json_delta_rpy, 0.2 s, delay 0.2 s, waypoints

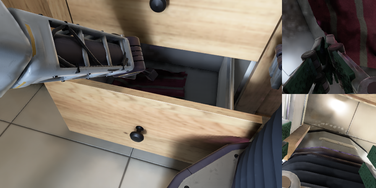R 347 53 346, 0 0 -100, 0 -100 0, 112. L 498 456 169, 65 24 -72, -74 -3 -68, 2. Camera 26 261 616, 62 21 -75, 29 -96 -2

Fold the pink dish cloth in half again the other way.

{"right": {"position": {"x": 0.0, "y": 0.0, "z": -0.2}, "rotation": {"roll": 0.1, "pitch": 0.0, "yaw": 0.0}}, "left": {"position": {"x": 29.2, "y": 19.9, "z": -26.8}, "rotation": {"roll": 5.4, "pitch": -0.9, "yaw": 0.1}, "grip": 0.15}}
